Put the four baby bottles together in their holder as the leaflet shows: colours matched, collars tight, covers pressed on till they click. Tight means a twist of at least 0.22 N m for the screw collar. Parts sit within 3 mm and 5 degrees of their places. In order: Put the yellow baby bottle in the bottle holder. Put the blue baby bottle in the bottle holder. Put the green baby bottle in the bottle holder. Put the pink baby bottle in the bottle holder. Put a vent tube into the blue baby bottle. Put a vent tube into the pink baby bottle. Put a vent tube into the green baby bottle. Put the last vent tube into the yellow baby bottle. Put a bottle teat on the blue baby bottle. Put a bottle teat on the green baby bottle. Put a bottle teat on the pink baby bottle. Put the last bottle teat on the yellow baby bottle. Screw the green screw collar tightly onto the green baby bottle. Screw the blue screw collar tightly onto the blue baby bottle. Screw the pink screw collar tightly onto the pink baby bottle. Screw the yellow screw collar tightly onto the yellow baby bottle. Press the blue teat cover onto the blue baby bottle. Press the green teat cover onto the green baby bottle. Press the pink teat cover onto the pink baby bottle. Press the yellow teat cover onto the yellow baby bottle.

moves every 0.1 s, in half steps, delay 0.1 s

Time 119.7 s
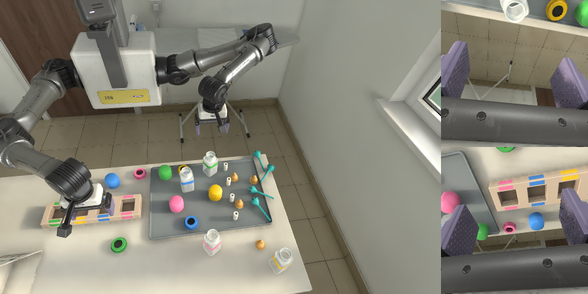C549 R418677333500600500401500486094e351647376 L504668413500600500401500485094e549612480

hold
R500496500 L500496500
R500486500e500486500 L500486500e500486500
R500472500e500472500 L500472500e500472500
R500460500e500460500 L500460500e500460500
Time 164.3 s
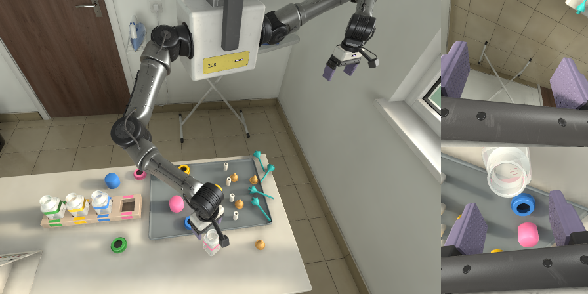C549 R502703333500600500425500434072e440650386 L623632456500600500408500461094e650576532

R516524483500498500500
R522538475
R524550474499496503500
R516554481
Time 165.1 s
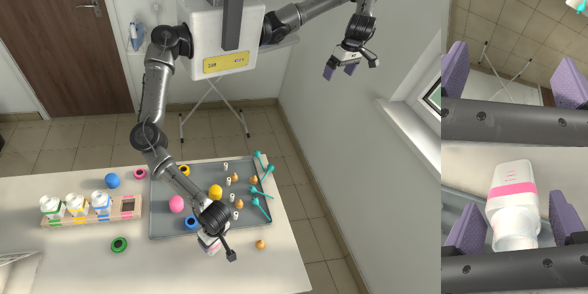C549 R508717328500600501426500433071e453655386 L623632456500600500408500461094e650576532

hold
hold
hold
R501482502
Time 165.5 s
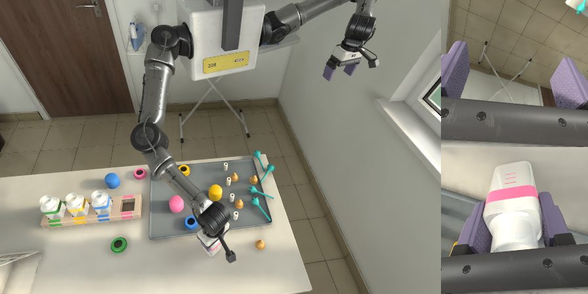C549 R508719328500600501426500432051e453656387 L623632456500600500408500461094e650576532

R501462502e484478493
R500440500500500500490
R497432499
R498446501
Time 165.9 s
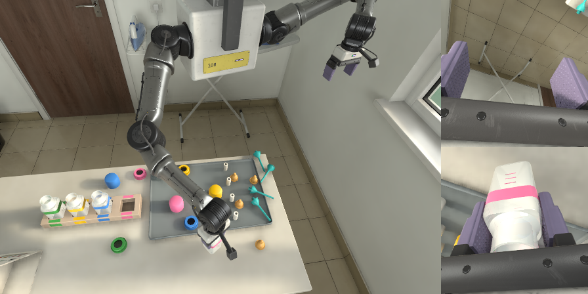C549 R508712328500600500426500432051e451652385 L623632456500600500408500461094e650575532

R498468501
R500486500
hold
hold
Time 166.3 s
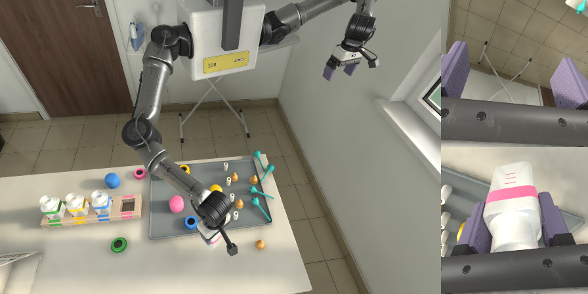C549 R507704328500600501426500433051e449649384 L623632456500600500408500461094e650576532

hold
hold
hold
R481490511500506500500
R455482522500512500500
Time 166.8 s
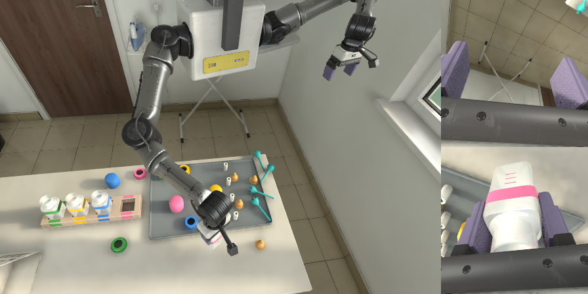C549 R507704328500600501426500433051e449649384 L623632456500600500408500461094e650576532

R420484534500518500500
R395492547500522500500
R380498556500524500500
R374500562500524500500e369484554
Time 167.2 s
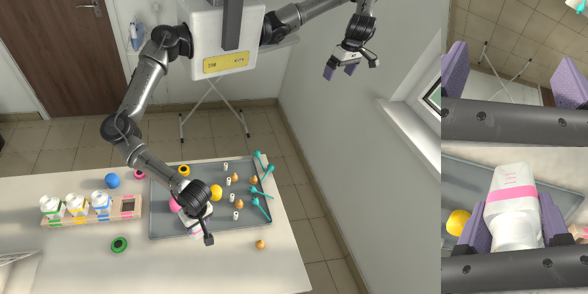C549 R490701336500600500418500443051e431649388 L623632456500600500408500461094e650576533

R374502562502524499500e376474558
R375504559503524501500
R375504559501526502500
R376506561500526500500
